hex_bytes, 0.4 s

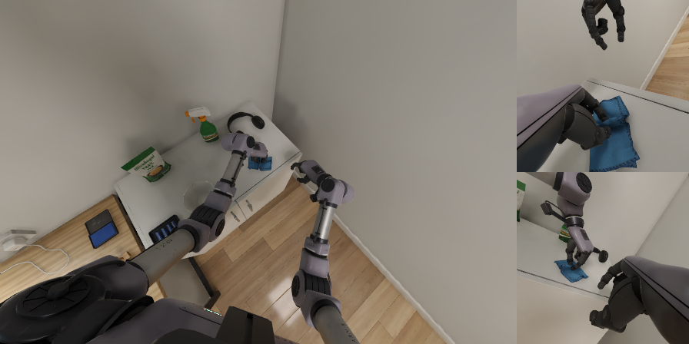R 172 733 279, -31 93 20, -38 -32 87, 25, tips 15 19 124, 23 74 125, 5 44 74, -11 40 66, -27 37 60. L 5 797 368, 1 100 1, -98 1 -20, 0, tips 15 -40 123, 21 -54 123, 5 -45 63, -12 -42 56, -28 -40 51. Base. Camera 870, 0 93 36, 100 0 0

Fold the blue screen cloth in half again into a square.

800800800800800800BDE80080080080080080080080080080080080080080080080C8027CB800800800FFF7FF7F48017F380F7F7800800800800800800800800800800800800
